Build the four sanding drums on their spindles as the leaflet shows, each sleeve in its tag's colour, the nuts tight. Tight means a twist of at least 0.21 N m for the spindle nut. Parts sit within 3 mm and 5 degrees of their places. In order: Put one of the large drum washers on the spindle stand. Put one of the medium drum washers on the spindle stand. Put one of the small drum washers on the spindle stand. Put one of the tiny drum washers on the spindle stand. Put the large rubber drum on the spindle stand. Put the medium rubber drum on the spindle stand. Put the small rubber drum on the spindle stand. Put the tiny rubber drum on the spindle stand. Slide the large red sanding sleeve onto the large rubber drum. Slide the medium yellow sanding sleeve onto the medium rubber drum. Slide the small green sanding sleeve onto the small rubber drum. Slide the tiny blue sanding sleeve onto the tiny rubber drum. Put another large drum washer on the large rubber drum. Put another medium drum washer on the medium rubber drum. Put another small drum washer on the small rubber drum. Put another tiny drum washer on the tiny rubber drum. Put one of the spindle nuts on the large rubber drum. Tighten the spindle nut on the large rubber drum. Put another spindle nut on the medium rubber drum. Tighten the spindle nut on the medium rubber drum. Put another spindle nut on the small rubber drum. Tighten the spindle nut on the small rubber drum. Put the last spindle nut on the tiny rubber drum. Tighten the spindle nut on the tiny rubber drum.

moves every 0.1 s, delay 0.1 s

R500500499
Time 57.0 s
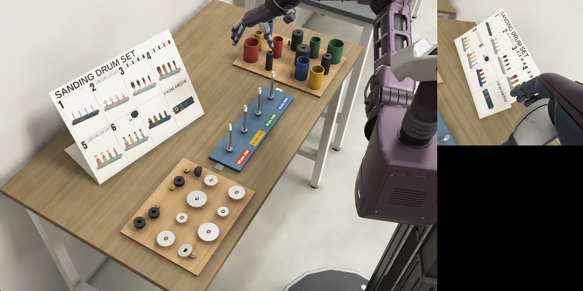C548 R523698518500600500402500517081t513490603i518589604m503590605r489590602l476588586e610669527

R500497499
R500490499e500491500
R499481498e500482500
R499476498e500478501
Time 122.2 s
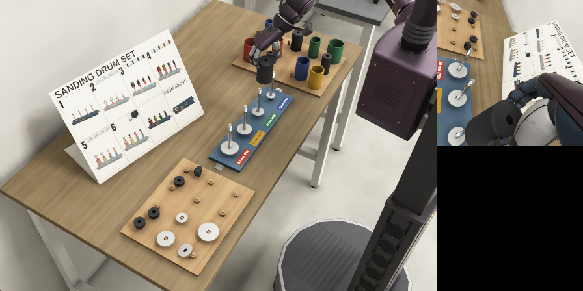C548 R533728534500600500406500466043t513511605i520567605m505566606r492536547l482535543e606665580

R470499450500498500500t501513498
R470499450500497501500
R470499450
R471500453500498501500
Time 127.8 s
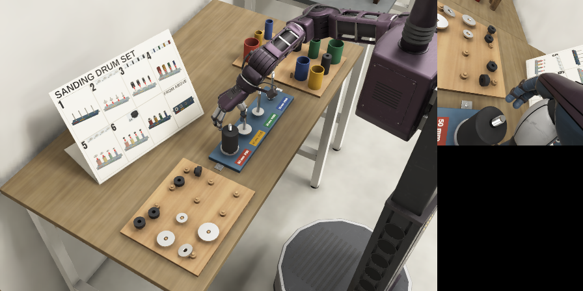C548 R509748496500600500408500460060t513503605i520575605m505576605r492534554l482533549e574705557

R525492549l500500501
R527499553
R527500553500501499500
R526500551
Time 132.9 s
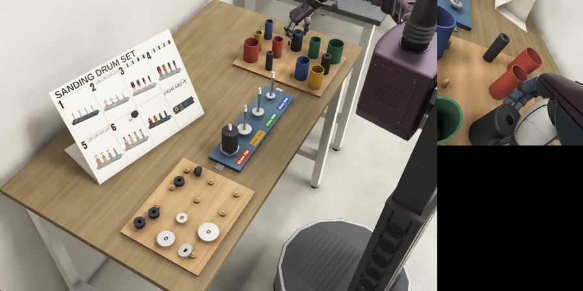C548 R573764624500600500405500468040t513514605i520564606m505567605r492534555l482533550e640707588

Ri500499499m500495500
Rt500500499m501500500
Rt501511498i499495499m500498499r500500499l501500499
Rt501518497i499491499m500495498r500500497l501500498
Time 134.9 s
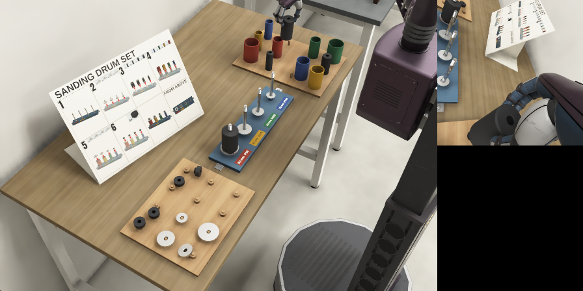C548 R555728588500600500405500468034t512515604i520561605m505562605r492535547l482535543e641693590

R475500445t501515497i499491498m500494498e471499500
R475499445t502519496i499489498m499492498r500501499e469499499
R474498445l500500499e464497497
R474499445t501517497m500494499
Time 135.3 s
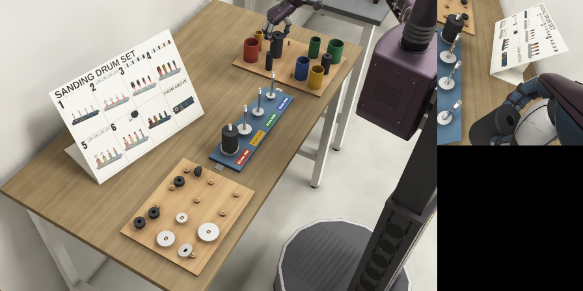C548 R545728566500600500405500468033t512516604i520561605m505562605r491535548l482535544e630692590

R474499444t501515497i499491498
R475499445t501512498i499492498m500496499
R475499445t501509499i499494499m500497499
R475499445t501507499i499495499m500498499
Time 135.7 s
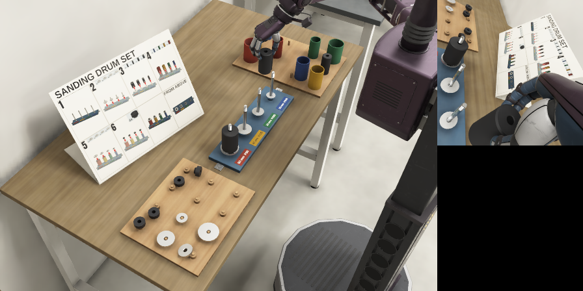C548 R535728547500600500405500468033t512516604i521561606m505562605r491536547l481535543e612691587

R475500445t501506499m500499499r500500501l501500501e453497477
R475501446e454495474
R479504453t502510499i499494499m500497500l501499501
R485508467t502515497i498492498m500495499
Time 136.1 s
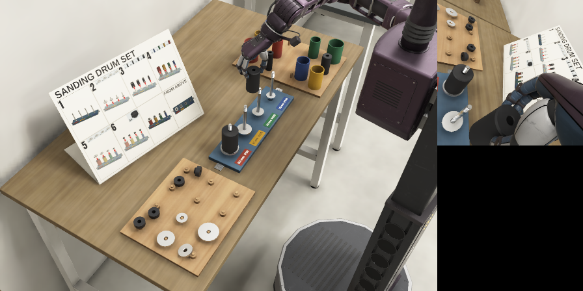C548 R524728522500600500405500468035t512515605i521561605m505562605r491536548l482535543e593690577

R492507481t502520496i498489498m500492498
R497505492t502518497m500493498r500500499l500501499
Rt501515497i499490498m500494498
Rt501512498i499492498m500495499
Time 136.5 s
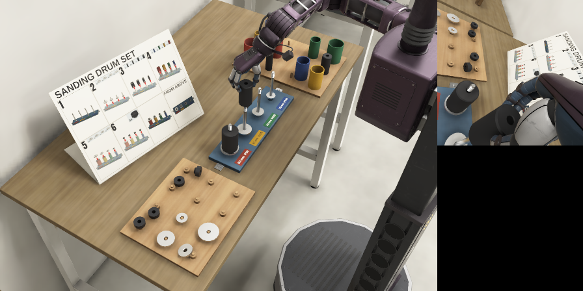C548 R519731513500600500405500468033t513516605i520561606m505562605r492536548l482534544e586691572

R501499499t501509498i499493498m500497499
R501500499t501506499i499495499m501499500
R502503498t501505499i499496499r500500501l500499501
R503507498t501509499i499494499m500498499l500499502
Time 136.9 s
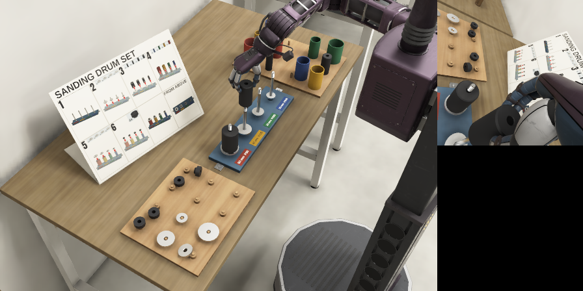C548 R519731513500600500405500468034t512515605i520561605m505562605r492536547l482535543e586692572

R502508498t501514498i499492499m500496499l500499501
R501507499t501518496i499490498m500493498
R500506499t501518496i499489497r500500499l500501499
R500506499t501516497i498490498
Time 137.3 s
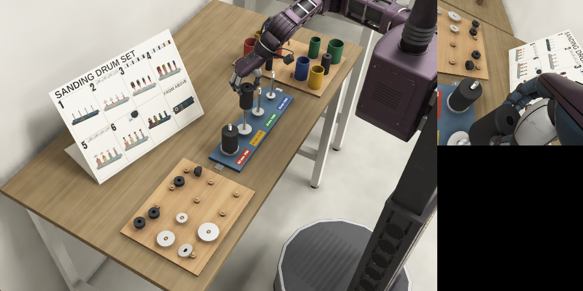C548 R520734513500600500405500468034t513515605i520561606m505562605r492536549l482534544e586694572

Rt501513498i498492498m500495499
Rt502511498m500496499
Rt502510498i499493498m500497499r500501499
Ri499493499
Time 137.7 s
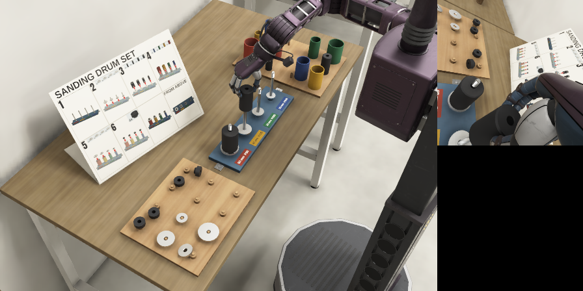C548 R520736513500600500405500468034t512515605i520561605m505562605r492536548l481535543e586695572

Rt501512498i499492499m500496499
R501506498t501518496i499489498m500493498
R501518498t501521495i499487497m500492498
R501530499t501520496i498488497
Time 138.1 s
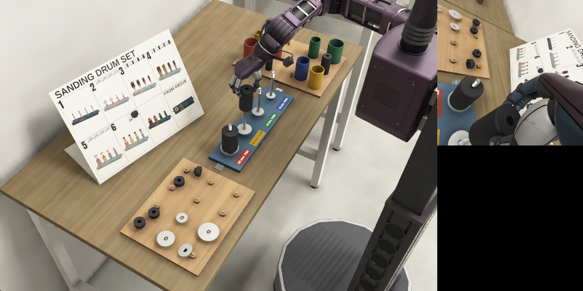C548 R520737513500600500405500468034t513515604i520561606m505562605r492537547l481535543e586695572

R500538499t502518496i498489497m500493498
R500538499t502516497i498490498
R501533499t502515497i499491498m500495499
R501526498t502514498
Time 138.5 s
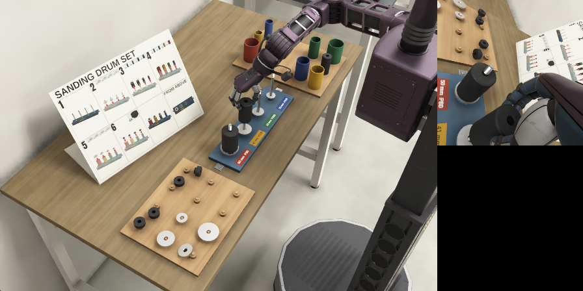C548 R520750513500600500405500468034t512515604i520561605m505562605r492537547l481535543e587704571

R501518499t502513498l500500499
R500510498t502512498i498491498m500495499
hold
Ri498492498
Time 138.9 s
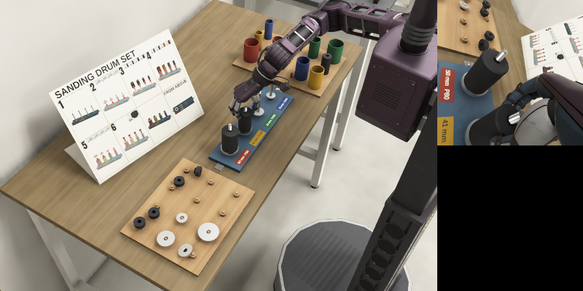C548 R520759513500600500405500468034t512515605i521561605m505563605r492537547l481535543e588710570

R501499499t502513498
hold
Rt502511498i499493499m500496499
Rt500504500i500497500m500498500
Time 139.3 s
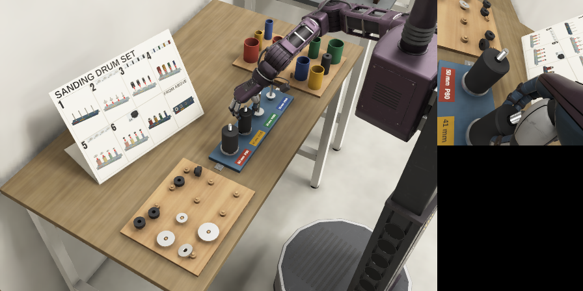C548 R520759513500600500405500468035t512515605i520562605m505563605r492537547l481535542e588710570

Rt500499500i500501500m500501500
Rt500496500i500503500m500503500
Rt500495500i500505500m500505500
Rt500493500i500509500m500508500r500498502l501499503
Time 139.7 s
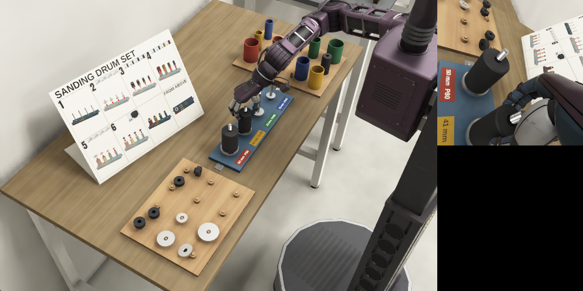C548 R520759513500600500405500468039t512513605i520564606m505565606r492537547l481535542e588710570

R500500499t500495500i500506500m500505500r500499503l501497503
Rt500498500r500499504l500499504
R500498499r500499503l500499502
R500486499r500498504l500500502e498488501
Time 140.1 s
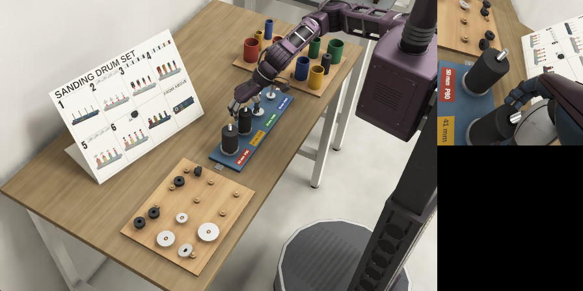C548 R520759513500600500405500468051t512508605i520571606m505571606r492535550l482533546e588710570

R501473500e498478504
R506462505r500499503l501500501e504473510
R514460512l501500501
R526471525500499500500l500500501
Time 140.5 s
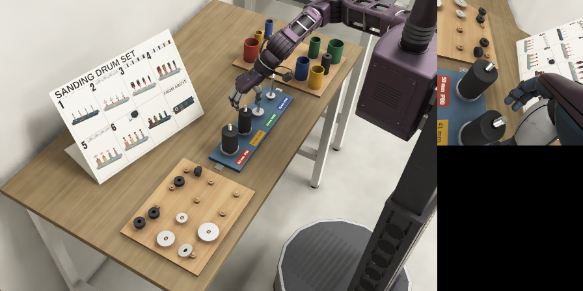C548 R521747515500600500405500468050t512508605i520571606m505571606r492533554l482533547e588703572

R535486534r500501501l500500501
R540496540500498499500l500500502
R541499540
R541500540500498499500
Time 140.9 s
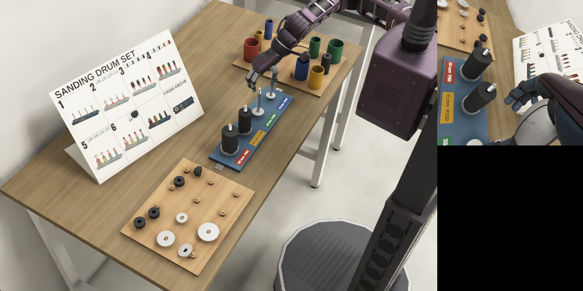C548 R535742529500600500406500466050t512508605i520571606m505571606r492534555l482533549e603698582

R540501539
R540501540e561492512
R540501540500499500500
R540500540500498500500
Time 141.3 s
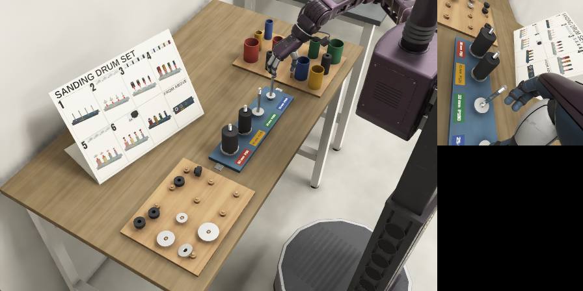C548 R552742545500600500406500465050t512508605i520571606m505571606r492534555l482533550e627696589

R541500540
R540500540500499499500
R540500540500499499500
R540500540501498499500
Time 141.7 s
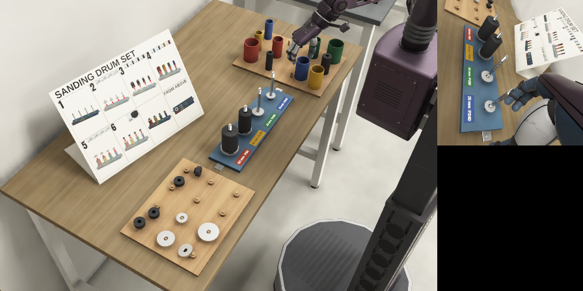C548 R569742562499600499407499463050t512508605i520571606m505571606r492534555l482533550e651694588

R539500540
R539502540500498499500
R538506538500498500500
R533518534
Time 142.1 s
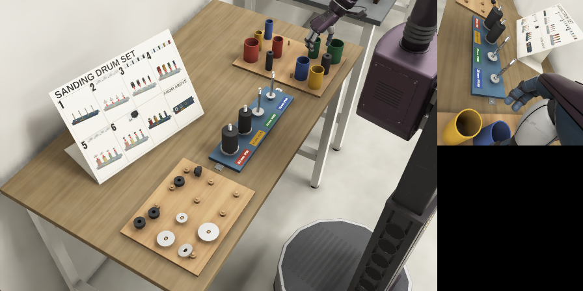C548 R585742578500600499408499461050t512508605i520571606m505571606r492534555l482533550e669692583

R526529526
R515532515
R507527507
R501515501
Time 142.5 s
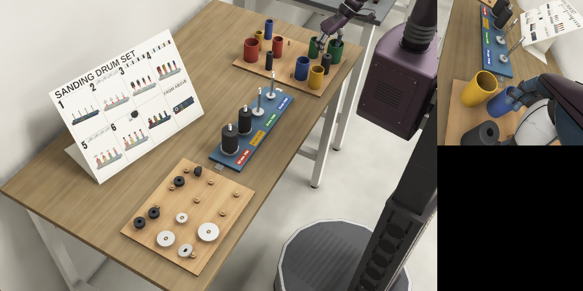C548 R595753588499600499408499460050t512508605i520571606m505571606r492534555l482533550e675693579

hold
R499500499
hold
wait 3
R499500499
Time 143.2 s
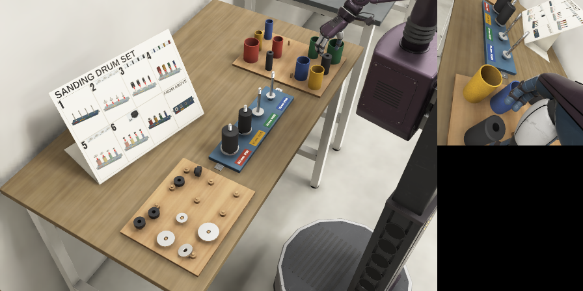C548 R594756588500600500408500460050t512508605i520571606m505571606r492534555l482533550e675694579

hold
hold
R499500499
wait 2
R499508500t501502500i500499500m500498500
R499517500t501513499i499494500m500493499r500500499l500500499
R499521500t501504500i500498500m500497500r500499500l501500500
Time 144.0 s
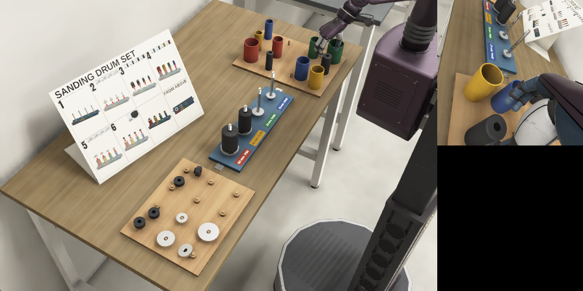C548 R594758588500600500408500460049t512509605i520570606m505570606r492534555l482533550e674694580

R499518499t501516497i499491499m500491498r500500498l500500499
R500511499t500496500i500500499m500501500r500500501l500500501
Ri500501500
hold
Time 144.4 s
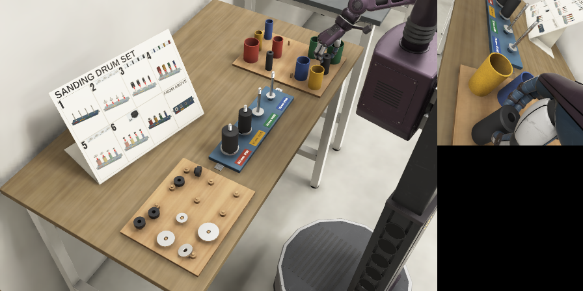C548 R594764589500600500408500460034t513518604i519565605m505564605r492534555l482533550e672696580

hold
hold
Rt500505500i500490500m500495500
Rm500490500
Rt500505500i500494500m500495500
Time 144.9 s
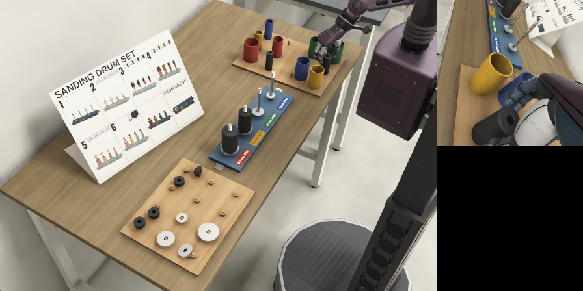C548 R594764589500600500408500460038t513514604i520563606m505564605r492534556l482533550e673696580

Rt500504500i500497500m500495500
Rt500504500
Rt500504500
Rt500506499i500496499m500498499r500500499
Rt501518495i499490497m500492497r500500498l500500498
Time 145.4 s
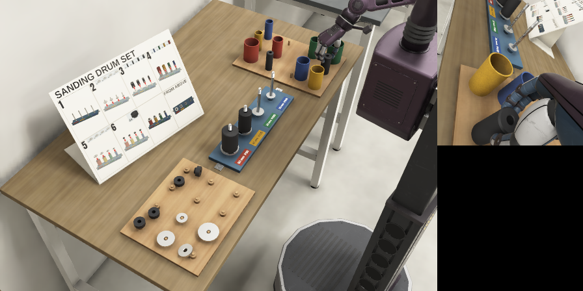C548 R594764588500600500408500460029t513518605i520559606m505559605r492534556l482533550e673696580

Rt502529489i498484495m500486494r500500497l501500498
Rt503530489i498484495m500485494
R499495499t503530489i498483495m499484494r500500498l501500498
R499488499t503528489r500500498
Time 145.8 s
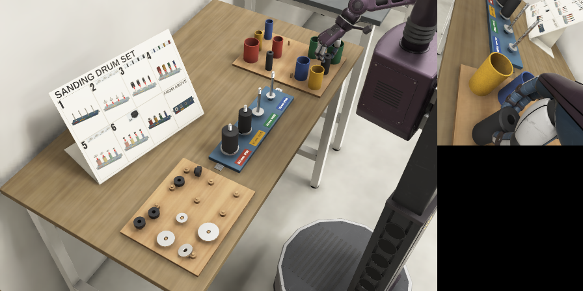C548 R594764589500600500408500460025t513520604i520557605m506558605r492534553l483533548e673696580

R499474499t503525492i498486496m499487496r500500498l500500498
R500459499t502519494i498489497m501491497r500500498l500500498
R499447498t502514497i498492498m501494498r500500498
R498443497t501510498i498494499m501495499r500500498l500500498
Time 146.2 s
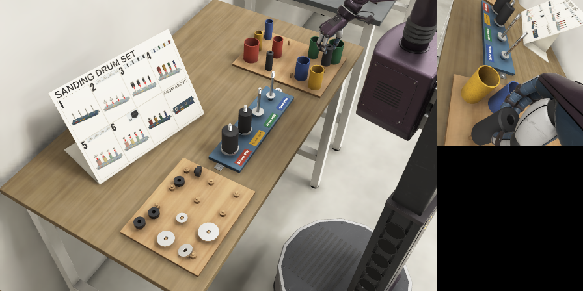C548 R594752589500600500408500460025t513519604i521557605m505558605r492534551l482533546e675694579

R490445491t501508499i499495499m500496499r500500498
R480453482t501506499i499496499m500497499r500501498l500501499
R469466473500502499500t501505499i499497499m500498499r499501500
R461480465500503500500l500501501
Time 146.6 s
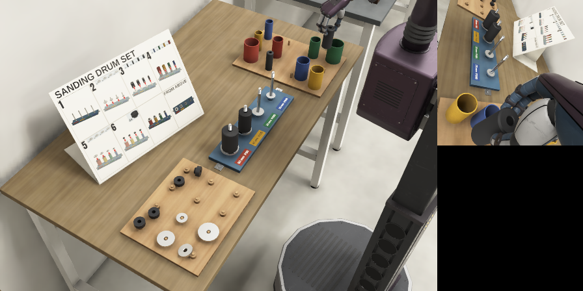C548 R589731584500600500408500460027t513518605i520557606m505558605r492534548l482534544e675690579

R456492461500504500500t501509498i499496499m500497499
R456498460499504500500t501514497i499493498m500494498r500501500
R455500460499504500500t502521494i499489497m500491497l500500499
R456500459500503501500t502525492i499487496m499489495r500501499e451488513
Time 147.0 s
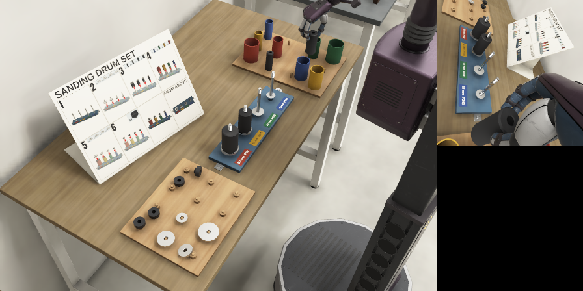C548 R572728569501600500406501465027t513518604i520557605m505558605r491535549l482534545e660692586

R456499460500503501500m499489496r500501498l500501498e450484509
R457499460500504500500t502523493
R456500459500504500500
R456500460500504501500t501521494i498489497m500490497
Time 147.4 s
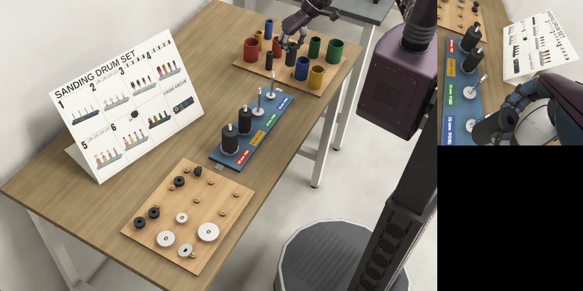C548 R554728553501600500405501470025t514519604i521557605m505557605r492536548l482535543e639688590

R457500461500504501500t501518495i498490497m500492497
R458501461500504500500t501515496i498491498m500493498e444498488
R464504466500503500500t501513497i498493498m501494498e452498486
R474509476500502501500t501512497
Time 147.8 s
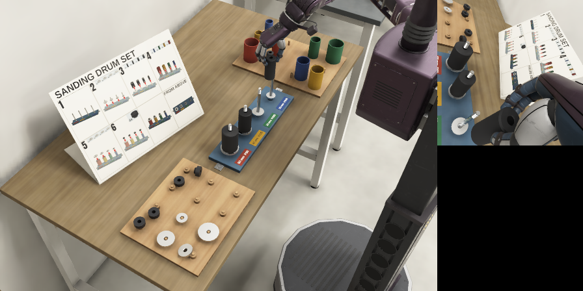C548 R537729538501600500403501475026t513519604i520557605m505557605r492536547l482535543e614687587

R486509487
Rt501514497
Rt501519495i499491498m499492497
R500500498t502522494i499489497m499490496
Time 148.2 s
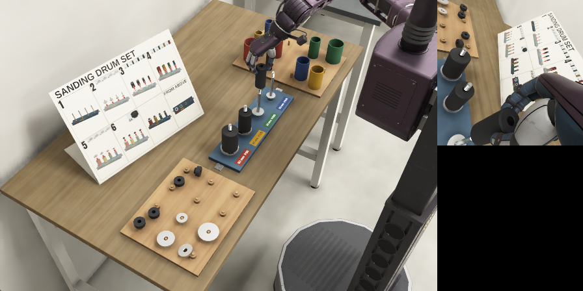C548 R531732533500600500403500476026t513518604i520557605m506557605r492536547l482535543e605689584

Rt502523493
Rt502521494
R500503498501500500500t501520494
R501507498502500501500
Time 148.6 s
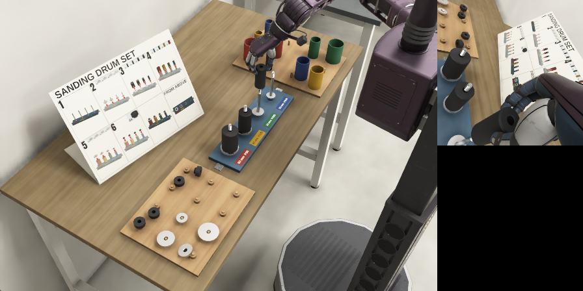C548 R531732533500600500403500476025t513519604i520557605m505557605r492536547l482535543e604689584

R501509498t501518495i498490497m500491497
R500508498t501517496i498491498m500492497
R500506498t501516496
R500505499i499492498
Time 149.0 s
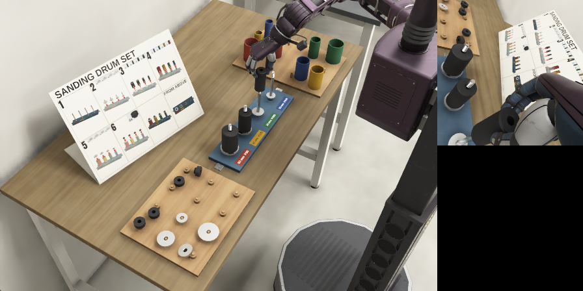C548 R531735533499600501403499476026t513519604i520557605m505557605r492536547l482535543e604691583

R500504499t501515497m500493498
Rt501514497m500494498
Rt501513497i499493498
hold
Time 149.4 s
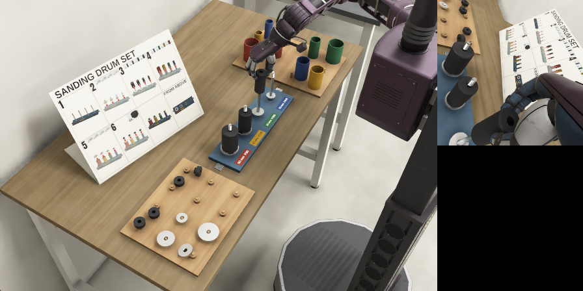C548 R531737533499600501403499476026t513518605i520557605m505557605r492536547l482535543e604692583

hold
Rt501514497
Rt501516496i499492498m500493498
R501499498t501517496
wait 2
Rt501516496
Rt501515496
hold
R500506498t500514497i499493498
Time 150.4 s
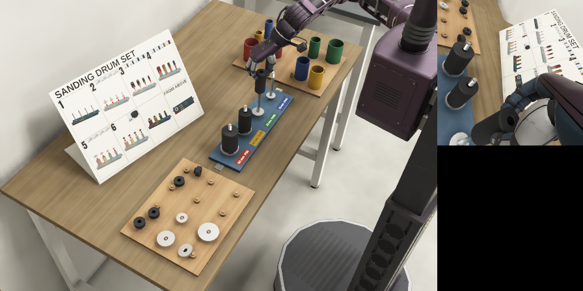C548 R532737533499600501403499476026t513519604i520557605m505557605r492536547l482535543e604692583

R500518498
R500530499t501515496i499492498
R500537499
R500537499
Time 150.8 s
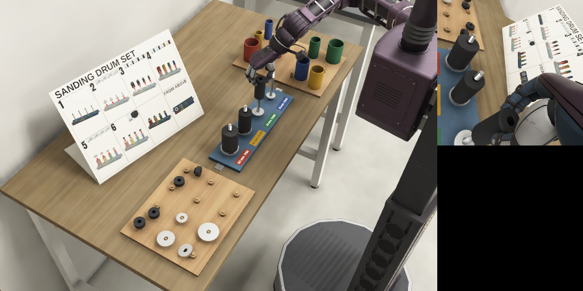C548 R532745533499600501403499476026t513518604i520557605m505557605r492536547l482535543e604696583

R500534498
R500526498t502517496i499491498m500492497
R501518498t502518496m500491497
R501510498
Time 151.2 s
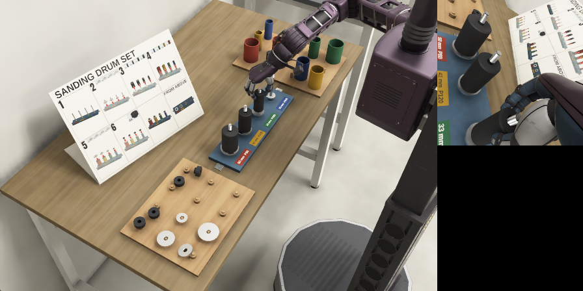C548 R532758533499600501403500476026t513518604i520556605m505557605r492536547l482535543e605705582

Rt502517496m500492497e500499500
Rt502515496i498492498
Rt502513497i498493498m500493497
Rt502512498i499494499m500494498
